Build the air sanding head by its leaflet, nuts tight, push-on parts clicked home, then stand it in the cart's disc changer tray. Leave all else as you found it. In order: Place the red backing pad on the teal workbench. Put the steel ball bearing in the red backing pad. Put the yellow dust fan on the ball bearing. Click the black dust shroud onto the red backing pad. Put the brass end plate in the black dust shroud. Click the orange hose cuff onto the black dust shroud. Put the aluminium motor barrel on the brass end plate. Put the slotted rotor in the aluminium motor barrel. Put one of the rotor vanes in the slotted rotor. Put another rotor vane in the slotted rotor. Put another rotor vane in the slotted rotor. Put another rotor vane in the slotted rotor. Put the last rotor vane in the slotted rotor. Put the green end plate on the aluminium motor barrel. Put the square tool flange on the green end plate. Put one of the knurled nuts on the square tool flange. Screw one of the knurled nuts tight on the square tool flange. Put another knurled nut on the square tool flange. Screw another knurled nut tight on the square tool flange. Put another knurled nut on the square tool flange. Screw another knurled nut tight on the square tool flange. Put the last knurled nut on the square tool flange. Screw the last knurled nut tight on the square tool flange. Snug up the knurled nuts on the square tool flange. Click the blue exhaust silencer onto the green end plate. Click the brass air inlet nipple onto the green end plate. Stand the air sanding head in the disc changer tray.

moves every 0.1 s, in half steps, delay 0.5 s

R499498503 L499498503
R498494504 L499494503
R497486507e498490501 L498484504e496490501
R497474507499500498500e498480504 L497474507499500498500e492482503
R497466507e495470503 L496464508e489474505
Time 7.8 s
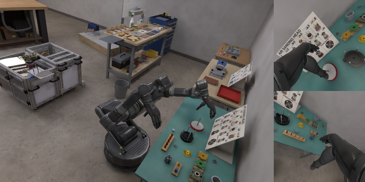C535 R550696456500600500574500432096t515488623i521606624m504606625r487607622l472604602e482705452 L656705499500600500427500568096t515512623i521394624m504394625r487393622l472396602e661708571

R496462505e497466502 L496462505e487470502
R499452506497500499500e498456504 L496450505497500499500e482460503
R498450504e501454504 L498450504e481458504
R501442504e503450505 L501442504e478448503
R499446503e502452506 L501446502e478452503
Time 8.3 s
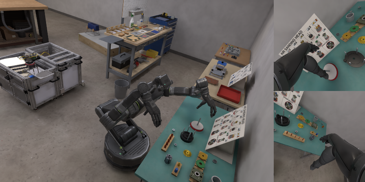C535 R549693456501600500574499432096t515488623i521606624m504606625r487607622l472604602e482702453 L656701500501600500427500568096t515512623i521394624m504394625r487393622l472396602e660706571

R501450502e497454507 L501452502e481454504
R501452502e494454509 L499454503e482454505
R501458504e496458508 L501458504e485460506
R501462504e495464506 L499464503e486464505
R501460502e495462506 L501462502e485462503
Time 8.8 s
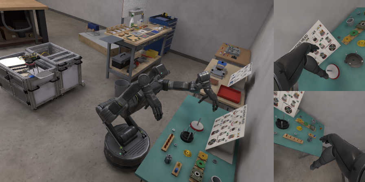C535 R549679457501600499574498432096t515488623i521606624m504606625r487607622l472604602e482690454 L655687501501600499427501568096t515512623i521394624m504394625r487393622l472396602e655694573

R499458503e497460507 L501458502e482460503
R499456503e496460508 L499456503e483456504
R499462503e496464505 L499464503e485464503
R501460502e499462506 L502462503e485462503
R502458503e497458507 L502458503e485458503
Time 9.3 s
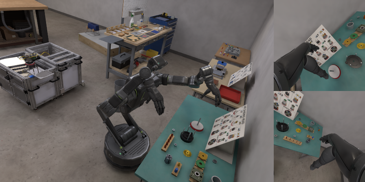C535 R549668457501600499574499432096t515488623i521606624m504606625r487607622l472604602e481678456 L655676500501600499427501568096t515512623i521394624m504394625r487393622l472396602e650682574

R501460504500500500500e497460507 L501460504e485460503
R501460504e496462505 L499462503500500500500e486462500
R501458502e497458507 L501458502e486458500
R501458502e499460506 L501460502e486460500
R501458502e501462504 L501460502e486460500
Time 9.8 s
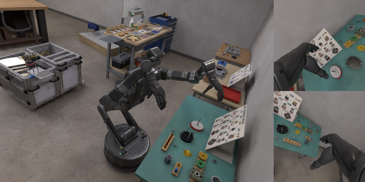C535 R549657456501600499573499432096t515488623i521606624m504606625r487607622l472604602e480668458 L655666500501600499427501568096t515512623i521394624m504394625r487393622l472396602e646672575

R501460502500500500500e499462506 L501460502e488460501
R501462502e501464504 L501462504500500500500e487464499
R501464502e499466503 L501466504e489468498
R502460503500500500500e499462503 L501462502e489462498
R501454504e502458503 L501456502e487456499
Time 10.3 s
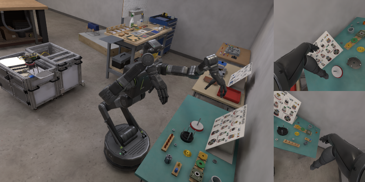C535 R549647456501600499574499432096t515488623i521606624m504606625r487607622l472604602e479657460 L655656500500600500427501568096t515512623i521394624m504394625r487393622l472396602e642661576

R499458503e502462503 L499460503e489460498
R501462502e501466502 L501464504e491466497
R501462502e503464501 L502464503e489466495
R502460503e503464501 L501460502500500500500e489464495
R502464503e501466502 L501466502e492468496
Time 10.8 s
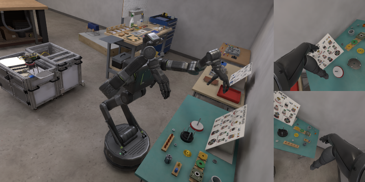C535 R550637456501600500574499432096t515488623i521606624m504606625r487607622l472604602e479647461 L656646500500600500427500568096t515512623i521394624m504394625r487393622l472396602e639651576

R499472503e500472500 L499472503e495476496
R499480503501500502500e502482499 L501482504e497486495
Re503492498 L501490504e495494493
L499498503501500502500
L499494503
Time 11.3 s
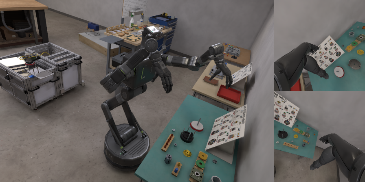C535 R550627456500600500574500432096t515488623i521606624m504606625r487607622l472604602e480637461 L656636499500600500427500568096t515512623i521394624m504394625r487393622l472396602e637641575

hold
hold
hold
R501496504
hold
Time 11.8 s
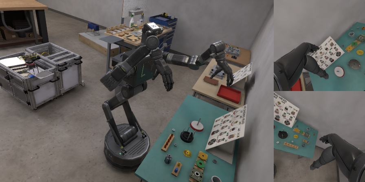C535 R550625456500600500574501432096t515488623i521606624m504606625r487607622l472604602e480633461 L656634499500600501426499568096t515512623i521394624m504394625r487393622l472396602e636638574

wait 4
R500494507
hold
hold
hold
R512510511e497500499
R528528519e493500500
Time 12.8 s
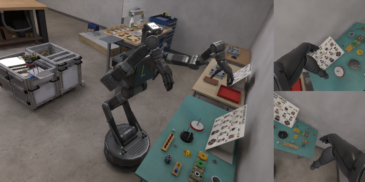C535 R550624456500600500574500432096t515488623i521606624m504606625r487607622l472604602e480633461 L656633499500600501426499568096t515512623i521394624m504394625r487393622l472396602e636638574

R549552529500502500500e496498501
R567572537e510502498 L501500504
R578584546499502498500
R584588547499502498500
R586586547500502500500
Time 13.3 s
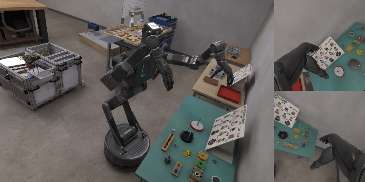C535 R551625457500600500573500432096t515488623i521606624m504606625r487607622l472604602e480633461 L656633499500600501427499568096t515512623i521394624m504394625r487393622l472396602e636638574

R588584546500502500500
R585584546499502498500
R582588548499504498500
R577586549
R579584547
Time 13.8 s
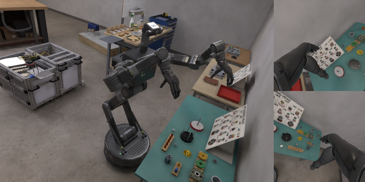C535 R569644466500600500572500431096t515488623i521606624m504606625r487607622l472604602e486634460 L656633499500600500426499568096t515512623i521394624m504394625r487393622l472396602e636638574

R581586546500502500500
R582588545500504500500
R584592547
R582590545499502498500
R582590545499502498500
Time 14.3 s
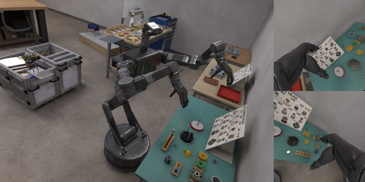C535 R591668477500600500571500429096t515488623i521606624m504606625r487607622l472604602e506640459 L656633499500600501426499568096t515512623i521394624m504394625r487393622l472396602e636638574

R581586543
R576584542499502498500
R565576538499504498500
R547562529
R526544516
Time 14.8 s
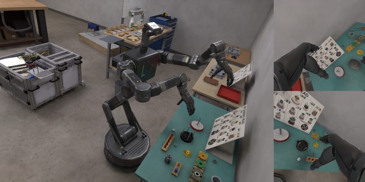C535 R613692489499600500569500428096t515488623i521606624m504606625r487607622l472604602e530650465 L656633499500600501426499568096t515512623i521394624m504394625r487393622l472396602e636638574

R511522505
hold
R497498499
hold
hold
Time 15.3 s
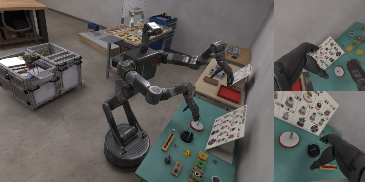C535 R632714500499600499568500426096t515488623i521606624m504606625r487607622l472604602e548661476 L657633500500600500426499568096t515512623i521394624m504394625r487393622l472396602e636638574

hold
R498498497
hold
hold
hold
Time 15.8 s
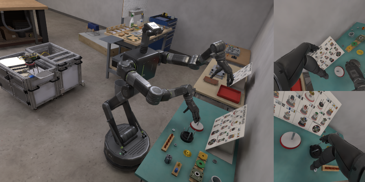C535 R634717500500600499567500426096t515488623i521606624m504606625r487607622l472604602e549663478 L656633500500600500426499568096t515512623i521394624m504394625r487393622l472396602e636638574

B501498503
B504492513
B509483528
B515475542
R494500492502500499500 B519468553
B523462563
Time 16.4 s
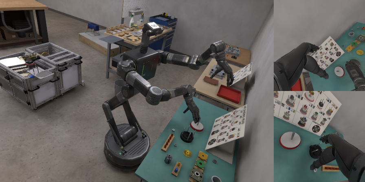C535 R634717500500600499567500426096t515488623i521606624m504606625r487607622l472604602e549663477 L656633500500600500426499568096t515512623i521394624m504394625r487393622l472396602e636638574

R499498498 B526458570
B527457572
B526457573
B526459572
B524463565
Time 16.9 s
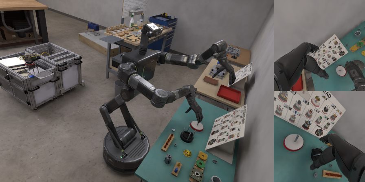C535 R640717501500600499576500435096t515488623i521606624m504606625r487607622l472604602e558663468 L663633504500600500419500559096t515512623i521394624m504394625r487393622l472396602e633637574

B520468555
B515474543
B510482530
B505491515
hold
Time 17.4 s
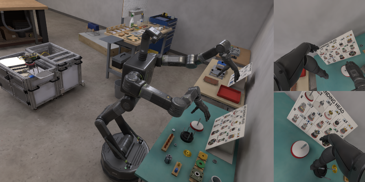C535 R654717507500600500590500457096t515488623i521606624m504606625r487607622l472604602e584663454 L676633515499600500406499535096t515512623i521394624m504394625r487393622l472396602e628638576

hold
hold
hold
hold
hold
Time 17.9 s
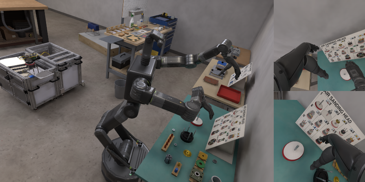C535 R662717511500600500596500471096t515488623i521606624m504606625r487607622l472604602e600662449 L681633522499600500402499521096t515512623i521394624m504394625r487393622l472396602e626638577

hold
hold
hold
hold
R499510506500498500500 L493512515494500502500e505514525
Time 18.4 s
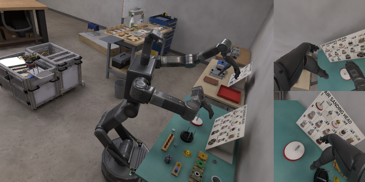C535 R662717511500600500596500470096t515488623i521606624m504606625r487607622l472604602e599663449 L681633523499600500402499521096t515512623i521394624m504394625r487393622l472396602e626638576

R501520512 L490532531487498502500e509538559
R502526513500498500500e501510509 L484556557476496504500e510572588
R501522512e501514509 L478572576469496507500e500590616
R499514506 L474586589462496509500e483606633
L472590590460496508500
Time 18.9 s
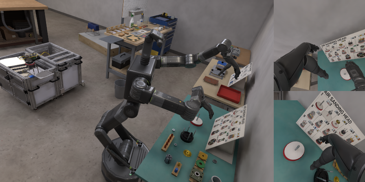C535 R661717511500600500596500470096t515488623i521606624m504606625r487607622l472604602e599663449 L681633523499600500402499521096t515512623i521394624m504394625r487393622l472396602e626638576

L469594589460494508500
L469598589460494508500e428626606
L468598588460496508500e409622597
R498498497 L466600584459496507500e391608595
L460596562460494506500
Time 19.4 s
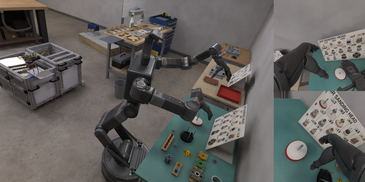C535 R662723514500600500596500472096t515488623i521606624m504606625r487607622l472604602e600666451 L677649537496597478402500519096t515512623i521394624m504394625r487393622l472396602e626657602

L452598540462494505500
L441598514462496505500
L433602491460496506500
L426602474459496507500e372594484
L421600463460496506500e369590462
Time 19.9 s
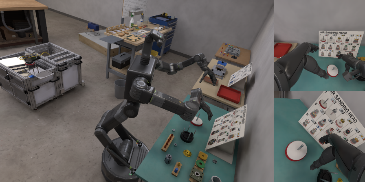C535 R662723514500600500596500472096t515488623i521606624m504606625r487607622l472604602e600666451 L669674559492582443401500514096t515512623i521394624m504394625r487393622l472396602e605688630

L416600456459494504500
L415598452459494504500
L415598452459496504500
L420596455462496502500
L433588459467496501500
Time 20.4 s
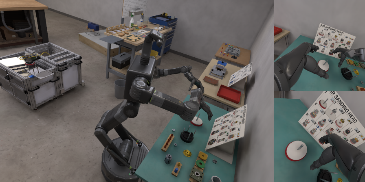C535 R662723514500600500596500472096t515488623i521606624m504606625r487607622l472604602e600666451 L654699561493555417400501509096t515512623i521394624m504394625r487393622l472396602e572711637

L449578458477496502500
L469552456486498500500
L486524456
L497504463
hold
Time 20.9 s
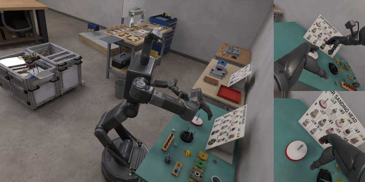C535 R662723514500600500596500472096t515488623i521606624m504606625r487607622l472604602e600666451 L633724549496521402400501504096t515512623i521394624m504394625r487393622l472396602e537727621

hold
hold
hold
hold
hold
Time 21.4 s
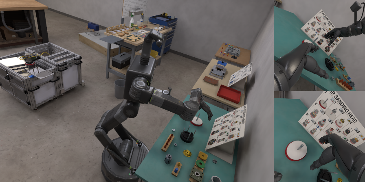C535 R662723514500600500596500472096t515488623i521606624m504606625r487607622l472604602e600666451 L625736539498508400400500502096t515512623i521394624m504394625r487393622l472396602e527731607

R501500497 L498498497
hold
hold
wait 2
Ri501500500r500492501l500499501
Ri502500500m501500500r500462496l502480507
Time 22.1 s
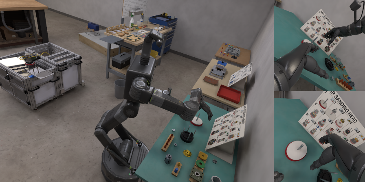C535 R662723514500600500596500472096t515488623i521606624m504606625r487607622l472604602e600666451 L625736538498509400400500502096t515512623i521394624m504394625r487393622l472396602e527731607

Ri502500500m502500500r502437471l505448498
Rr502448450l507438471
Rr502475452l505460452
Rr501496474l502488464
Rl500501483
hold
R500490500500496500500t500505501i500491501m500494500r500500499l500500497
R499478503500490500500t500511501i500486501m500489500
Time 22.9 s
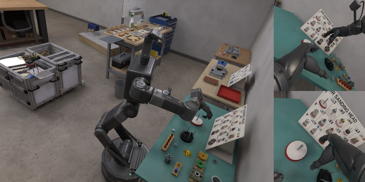C535 R662723514500600500596500472096t515488623i523606624m506606625r489544593l477551599e600666451 L625736538498509400400500502096t515512623i521394624m504394625r487393622l472396602e527731607

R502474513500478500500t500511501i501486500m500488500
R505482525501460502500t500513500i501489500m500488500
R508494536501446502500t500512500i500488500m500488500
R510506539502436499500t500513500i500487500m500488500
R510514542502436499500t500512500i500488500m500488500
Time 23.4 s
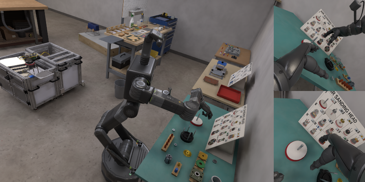C535 R662723514500600500596500473096t515489623i523603625m506605625r490540567l478539560e600665451 L625736538498509400400500502096t515512623i521394624m504394625r487393622l472396602e527731607

R507518539502440499500t500511500i500489500m500488500
R504520534502450499500t500510500i500495500m500489500
R503522522502466499500t500508500i500496500m500495500
R501518509500484500500t500503500m500496500
R499510503500494500500t500499500i500499500m501500500
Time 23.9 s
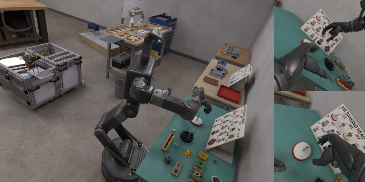C535 R664720521500600500599500512059t515509624i524580625m506585625r490540566l478539560e600663450 L625735538498509400400500502096t515512623i521394624m504394625r487393622l472396602e527731607

Rt500505499i500497499m500496499r500501499
R499498498t500502500i500499500m500499500
Rt500505499i500498499m500498499
Rt500499500i500501500m500501500
hold
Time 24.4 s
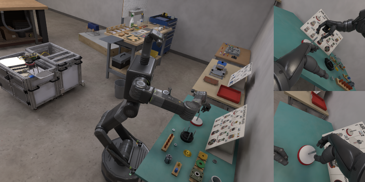C535 R665725529500600500588500547033t515523624i524570625m506571625r490540566l478539560e600666452 L625736538498509400400500502096t515512623i521394624m504394625r487393622l472396602e527731607

Ri500502501
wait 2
R499510498
R499524498
R499532498
R499532498
R497528499
R497518499
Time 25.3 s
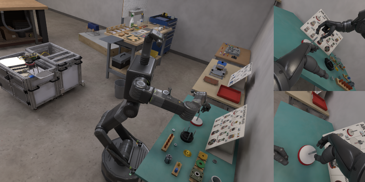C535 R665726529500600500588500548030t515524624i524570626m506569625r490541566l478539560e600666452 L625736538498509400400500502096t515512623i521394624m504394625r487393622l472396602e527731607

R499510498
hold
hold
hold
Rt500504501i500494500m500496501
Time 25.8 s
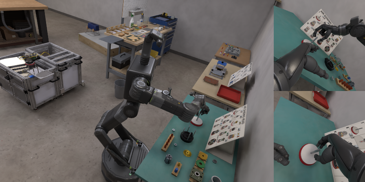C535 R665733529500600500588500548030t515524624i524570626m506569625r490541566l478539560e599670453 L625736538498509400400500502096t515512623i521394624m504394625r487393622l472396602e527731607

hold
Rt500505500i500494500m500495500
Rt500506500i500494500m500494500
Rt500505500i500494500m500494500
Rt500505500i500494500m500495500
Rt500505500i500494500m500494500
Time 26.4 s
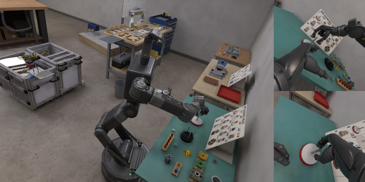C535 R665735529500600500588500548026t515526625i524566626m506568626r490541566l478539560e599671453 L625736538498509400400500502096t515512623i521394624m504394625r487393622l472396602e527731607

Rt500505500i500494500m500494500
Rt500505500i500494500m500494500
Rt500506499m500499499
Rt500503499i499497499m500497498
Rt500508497i498496498m500495497r500500499l501501499
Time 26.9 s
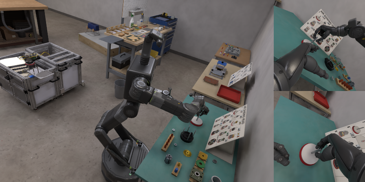C535 R665735529500600500588500548010t515534625i524557626m506559626r490541566l478539560e599671453 L625736538498509400400500502096t515512623i521394624m504394625r487393622l472396602e527731607

Rt501510497i498495498m500493497r500500497l501501497
hold
Rr500500497l501500497
R499488498r500500497
R499470498l500500498
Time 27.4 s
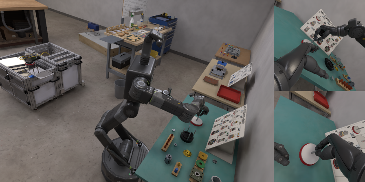C535 R665735529500600500588500548002t515538625i524552626m506556626r490541566l478539559e599671453 L625736538498509400400500502096t515512623i521394624m504394625r487393622l472396602e527731607

R499442498t501510496m499493497r500500497l500500498
R499412498
R488394494500498500500t501511496i499495498r500501497l500501498
R470388484t500512496i499494498m500492497l500501498
R442404472500496500500e482456442 L499498498
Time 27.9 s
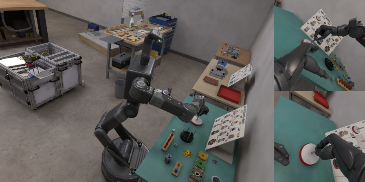C535 R665733529500600500588500548000t515539625i524552626m507556626r490540561l479540555e599671453 L625736538498509400400500502096t515512623i521394624m504394625r487393622l472396602e527731607

R412434461t500512496r500501498l500501499
R392464453501494502500m499492496l500501499
R385484453501494502500i498495498r499501499
R387506457499494503500
R403530462499494503500
